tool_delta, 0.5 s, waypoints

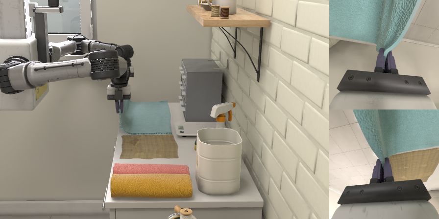R -184 557 1853, 2 100 0, 100 -2 4, 4. L -197 561 2292, 2 100 0, -100 2 -4, 4. Base. Camera 1481, 0 29 96, 100 -1 0

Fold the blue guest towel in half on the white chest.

R496600492495499500501 L504410491506500500501 B500499500
